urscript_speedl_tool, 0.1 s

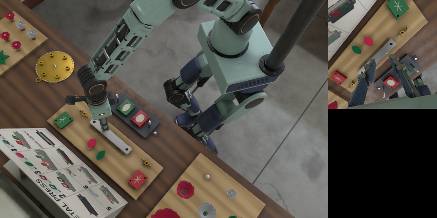R -145 1054 463, 0 100 0, -34 0 94, 42. Base. Camera 1909, 6 90 44, 100 -6 0

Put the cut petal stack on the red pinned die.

speedl(in_tool([0.151, -0.062, 0.038, -0.03, 0.01, -1.29]), a=5)
rq_move(177)
set_base([0.000, 0.000, 0.00])
